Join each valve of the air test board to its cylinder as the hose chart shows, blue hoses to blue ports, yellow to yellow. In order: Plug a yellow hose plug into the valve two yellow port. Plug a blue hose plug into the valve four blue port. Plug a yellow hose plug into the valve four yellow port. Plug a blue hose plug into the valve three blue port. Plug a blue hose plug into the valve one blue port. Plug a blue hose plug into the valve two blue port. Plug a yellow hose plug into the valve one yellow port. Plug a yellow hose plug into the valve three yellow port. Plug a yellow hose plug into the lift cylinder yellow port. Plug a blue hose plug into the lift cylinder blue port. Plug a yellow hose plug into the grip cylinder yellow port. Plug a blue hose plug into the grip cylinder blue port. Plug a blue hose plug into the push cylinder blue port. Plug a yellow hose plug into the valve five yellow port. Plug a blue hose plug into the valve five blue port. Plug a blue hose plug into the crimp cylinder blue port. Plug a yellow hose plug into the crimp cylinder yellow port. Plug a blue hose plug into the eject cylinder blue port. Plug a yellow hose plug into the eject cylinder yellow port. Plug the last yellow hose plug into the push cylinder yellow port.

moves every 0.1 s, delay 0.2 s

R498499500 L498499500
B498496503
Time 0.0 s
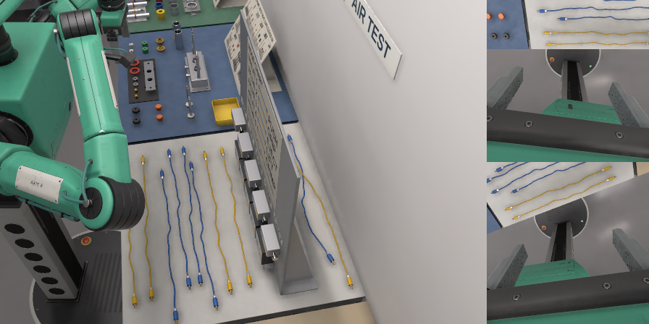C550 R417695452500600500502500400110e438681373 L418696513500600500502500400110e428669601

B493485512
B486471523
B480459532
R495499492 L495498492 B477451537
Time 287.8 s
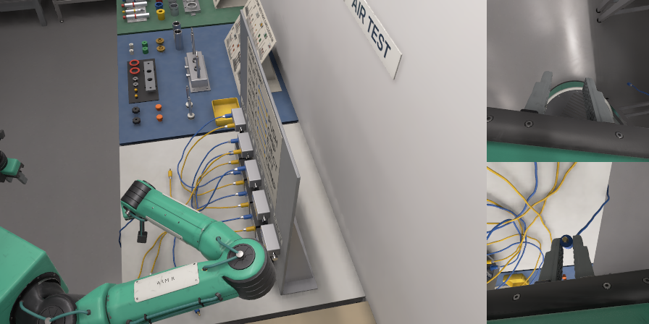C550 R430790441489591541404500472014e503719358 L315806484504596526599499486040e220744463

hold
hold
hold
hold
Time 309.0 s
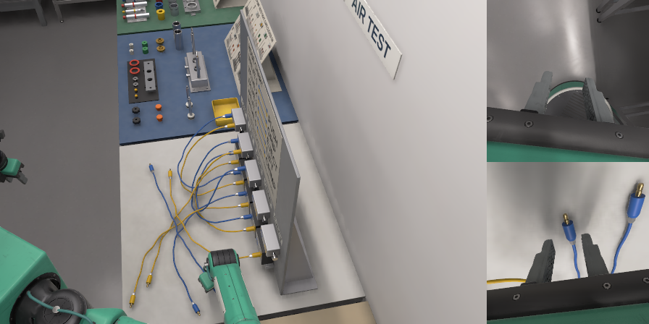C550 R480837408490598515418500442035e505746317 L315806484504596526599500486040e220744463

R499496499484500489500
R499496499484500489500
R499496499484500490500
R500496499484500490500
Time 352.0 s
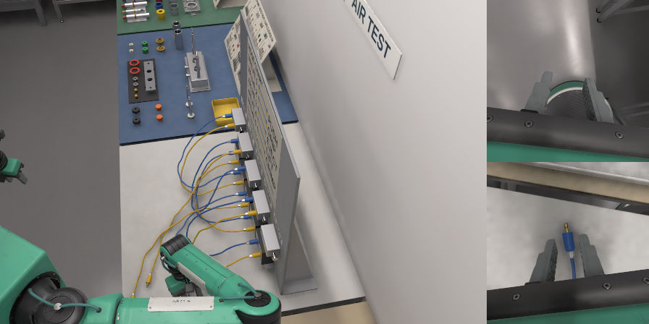C550 R466840391519593467415500448029e509748345 L315806484504596526599500486040e220744463

hold
R500501499
R501501500501500500469
hold
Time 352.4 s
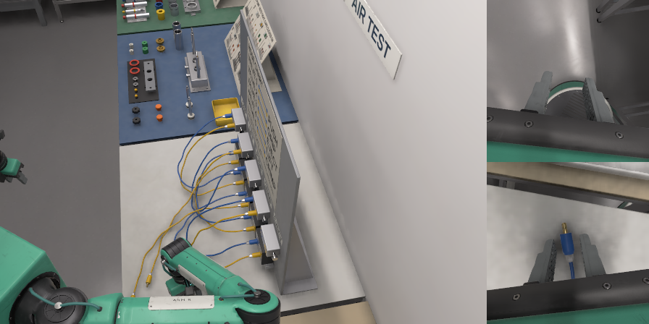C550 R466843391520592467415500448031e509749346 L315806484504596526599499486040e220744463

hold
hold
hold
hold
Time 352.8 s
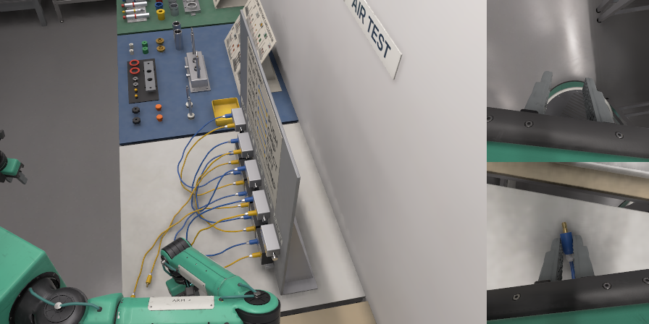C550 R466843391520593468415500448014e509749345 L315806484504596526599500486040e220744463

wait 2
R498496500
R497490501
R496482503
R495475504e501488503
R493470506
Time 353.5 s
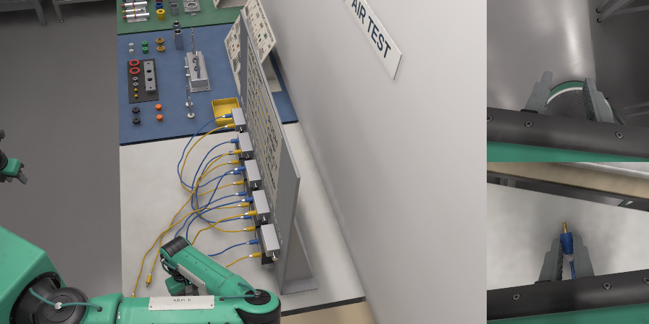C550 R465839392519593468415500448014e509748345 L315806484504596526599500486040e220744463

R492467507
R492466507499499500500
R491466507499497500500
R492467509500493500500
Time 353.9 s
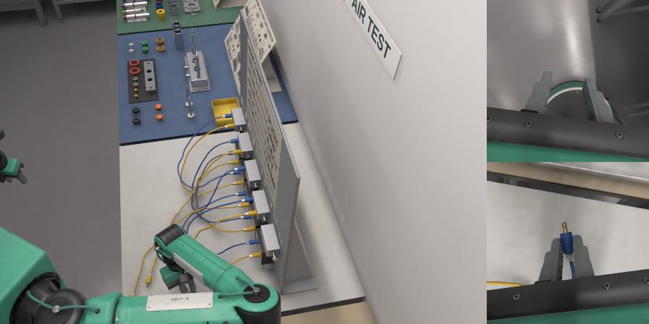C550 R462826395520593468415500448014e508743347 L315806484504596526599500486040e220744463

R493469511500489500500
R495470512500485500500e498483512
R497471512500483500500
R499471512500482500500
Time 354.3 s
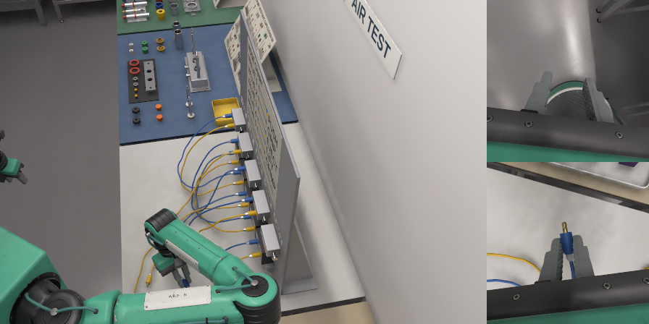C550 R459813400524593471423500436014e508737351 L315806484504596526599500486040e220745463

R499471511500482500500
R501473512500482500500
R504475512500482500500
R507477513500482500500e498487499
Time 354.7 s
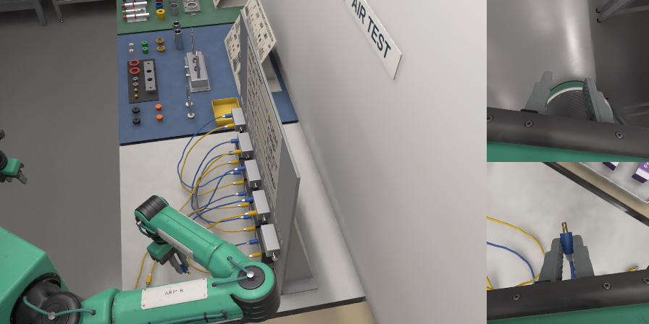C550 R459801405531593479443500418014e507731353 L315806484504596526599500486040e220745463

R510479513500482500500
R512480514500482500500
R514483514500483500500
R517485515500482500500
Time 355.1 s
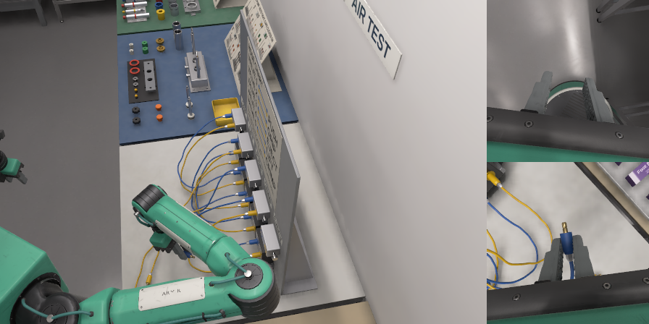C550 R462792411535593487466500406014e506727351 L315806484504596526599500486040e220745463

R521488516500482500500
R524493516501482500500
R526497515501482500500e501503485
R528502513501482500500
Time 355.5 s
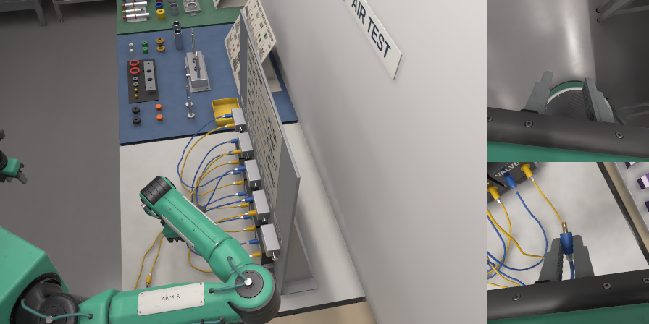C550 R471788418537593496491499400014e507727346 L315806484504596526599499486040e220745463

R530505511501484500500
R531509509500487500500
R531511508500490499500
R530512506500494499500
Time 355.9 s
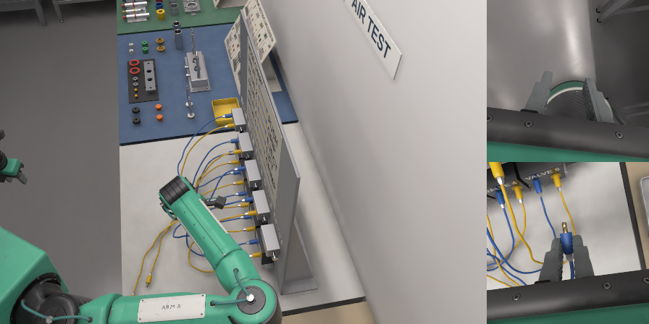C550 R483790424536593505514500401014e507730339 L315806484504596526599500486040e220745463

R529513504
R528513504e501504495
R527512504
R523511503
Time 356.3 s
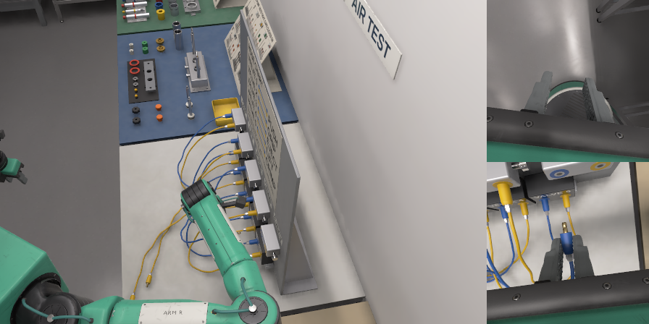C550 R496796426536593507519499402014e508733336 L315806484504596526599500486040e220745463

R519508502
R515504501
R510501500
R505500499
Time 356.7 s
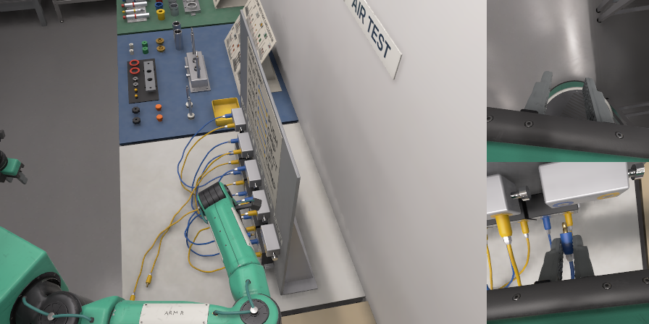C550 R504799428536593507519499402014e508735335 L315806484504596526599500486040e220744463

hold
hold
hold
R501496499501499500500
R503494499
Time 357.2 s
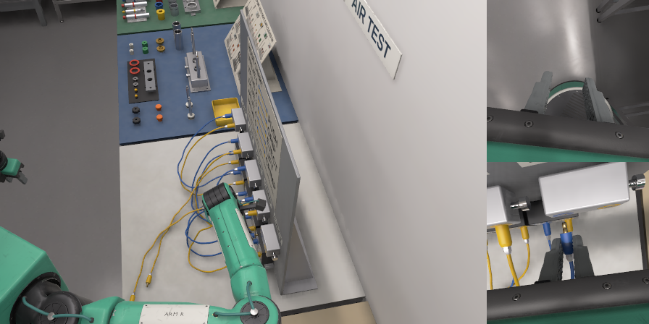C550 R506800428536593507519500402014e508735335 L315806484504596526599500486040e220744463

R504495499
R504497499
R504498500
R504498500
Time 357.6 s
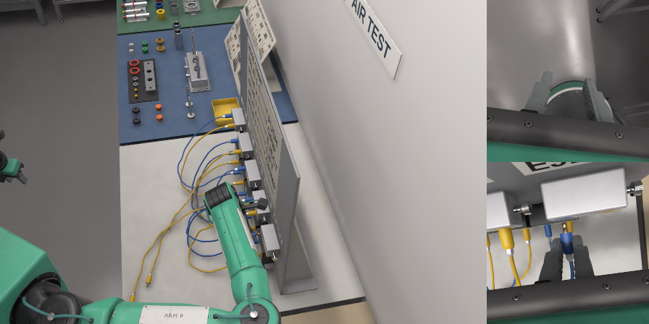C550 R507798428536593508520500402014e508735334 L315806484504596526599500486040e220744463

R504499500
R504499501
R503498501
hold
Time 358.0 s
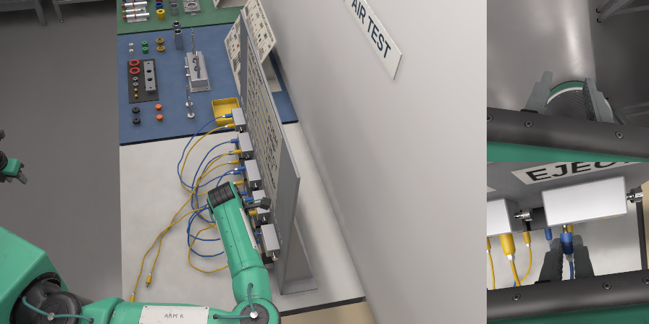C550 R509798428536593508520500402014e508735334 L315806484504596526599500486040e220744463

hold
hold
R503498500
R506498501
R508498501
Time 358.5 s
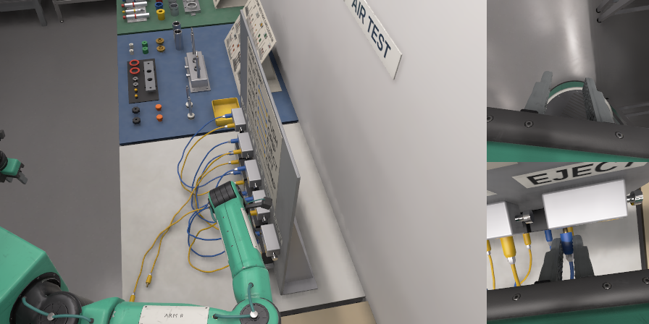C550 R509798428536593507520500402014e508735334 L315806484504596526599500486040e220744463

R509498501
R510498502
R510498502
R509497501
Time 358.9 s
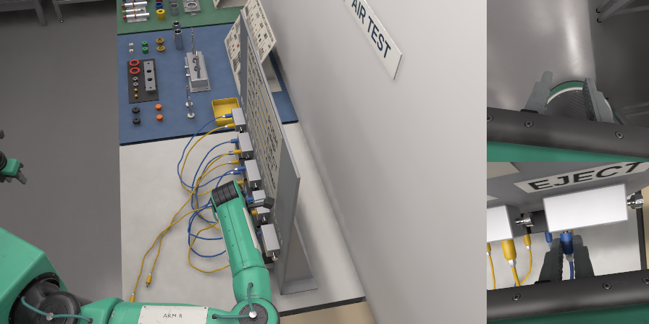C550 R511798429535593507520500402014e508735334 L314806484504596526599499486040e220744463

hold
R506498501
R503498500
R500499499
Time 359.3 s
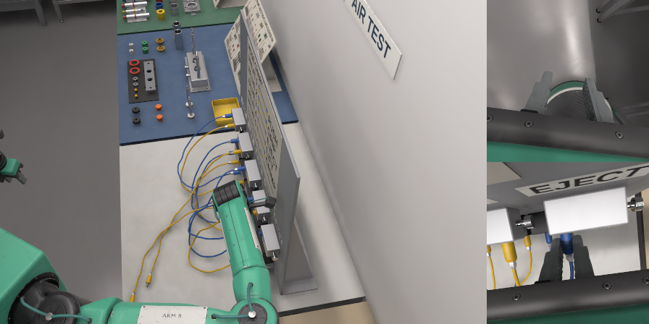C550 R511798429534594507520500402014e508735334 L314806484504596526599499486040e220744463

R497499499
hold
hold
R497498498
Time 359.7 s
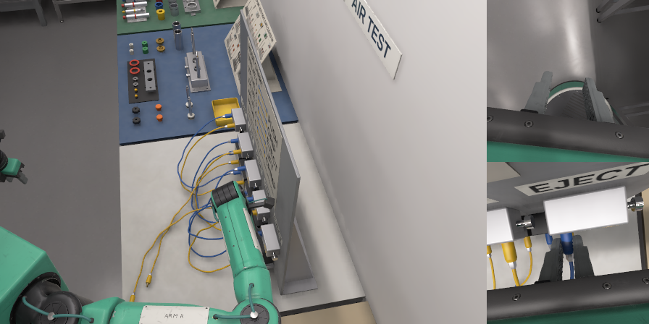C550 R511798429537593508520500402014e508735333 L315806484504596526599500486040e220744463

hold
R497498499500500500514
hold
hold
R499499499
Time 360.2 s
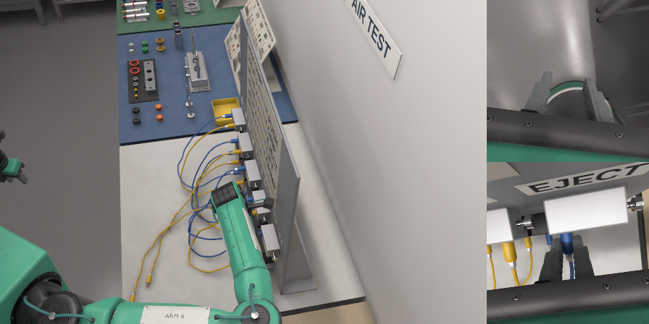C550 R511798429537593508520500402026e508735333 L315806484504596526599500486040e220744463

hold
hold
hold
R495492498
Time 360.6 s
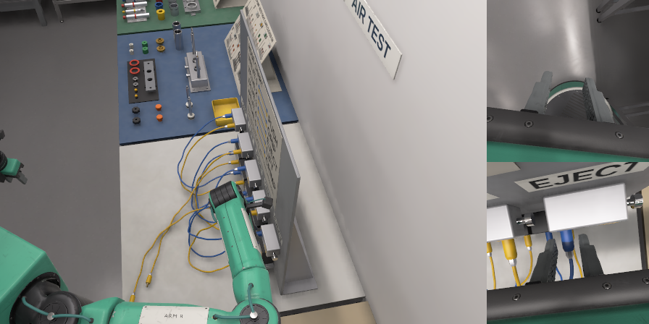C550 R510798429537593508520500402028e508735333 L315806484504596526599500486040e220744463

R490485497
R482480497e499491502
R473478496500501500500
R463479495500506500500
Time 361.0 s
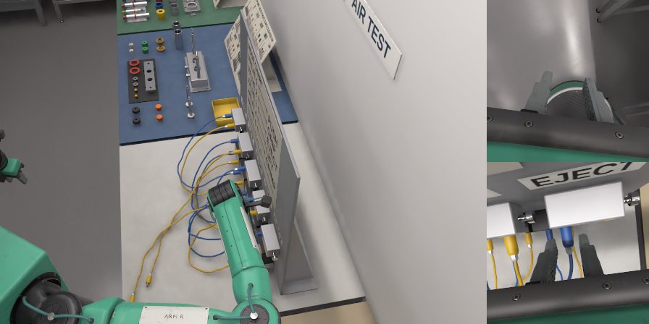C550 R508794428537593508520500402028e508733333 L315806484504596526599500486040e220744463

R455482493499511500500
R456487493499515499500
R458491493499517499500e498486528
R463495493499518499500
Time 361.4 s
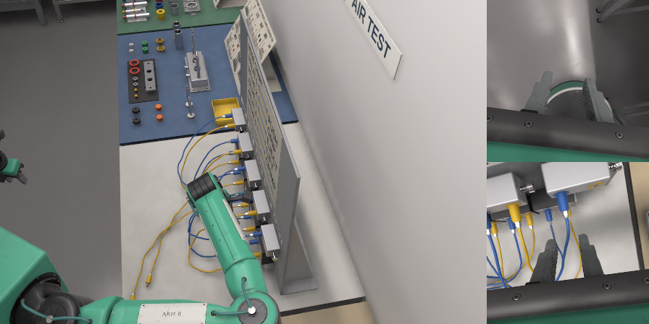C550 R492786426538593504510500400028e507729339 L315806484504596526599500486040e220744463

R465498492499519500504
R467501492499519500500
R468503492499519499497
R470504492499518499500
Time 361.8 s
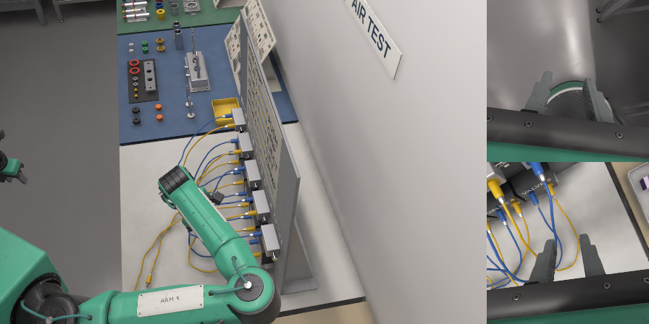C550 R477785423538592493483499401032e506725350 L315806484504596526599500486040e220745463

R471504492499518499500e496493526
R472505492499519500500e494488525
R473507492499519500500e492485524
R473508492499519499500
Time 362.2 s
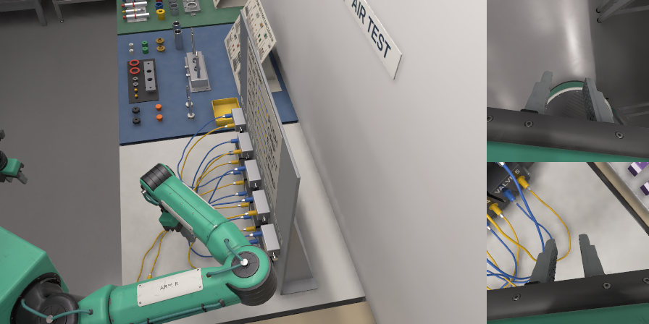C550 R465787420537591481458498409029e504721361 L315806484504596526599500486040e220744463

R474507492499519499504
R474509492500518500500
R476510491500518500497e495501518
R475511490499519499500
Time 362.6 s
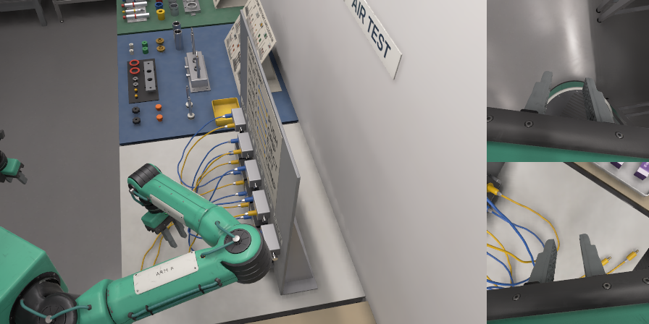C550 R453790417531590471435498424033e501720370 L315806484504596526599499486040e220744463

R475511490499519499500
R474513491499518500500
R475514491500518500500
R476515491500518500500
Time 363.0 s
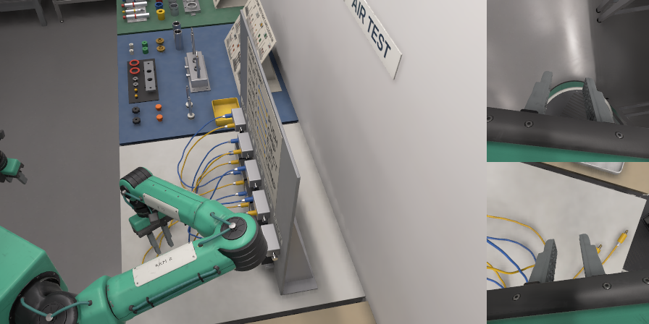C550 R443795413523590463417498444030e499721377 L315806484504596526599499486040e220744463

R476516490499519499505e496506513
R475519489499519499500
R474523488499518499497
R474528487500518500500
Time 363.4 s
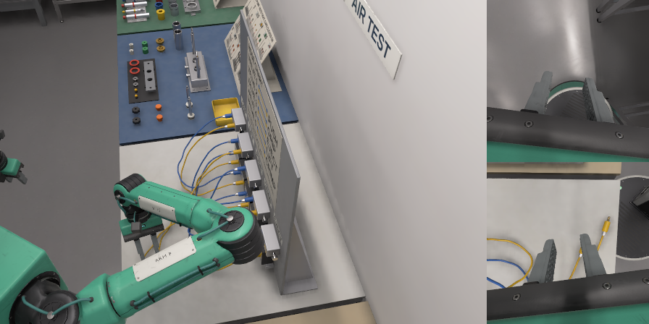C550 R433802409514589457405499468035e497724383 L315806484504596526599500486040e220744463

R475532486500518500500
R479535486500515500500
R483534487500510500500
R488531488500505500500e496519511
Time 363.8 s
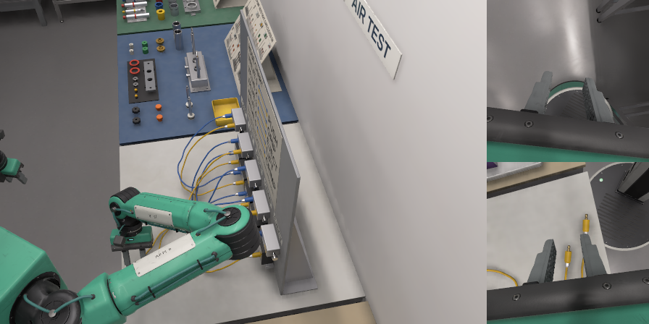C550 R422814404503589454400500494032e496733388 L315806484504596526599499486040e220744463

R491527491
R495521494
R497516495
hold
